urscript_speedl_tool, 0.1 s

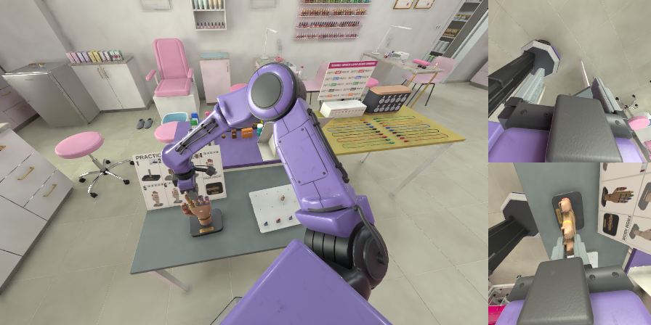R -198 541 368, 0 100 1, -22 -1 98, 19. L -493 431 -190, 0 100 0, -75 0 66, 94. Head -42 45. Camera 801, 0 71 71, 100 0 0

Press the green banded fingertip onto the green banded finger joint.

speedl(in_tool([0.001, -0.001, 0.011, 0.00, 0.00, 0.00]), a=5) # right
rq_move(255) # right
speedl(in_tool([0.000, 0.000, 0.000, 0.00, 0.00, 0.00]), a=5) # left
rq_move(0) # left
set_head([0.00, 0.00])
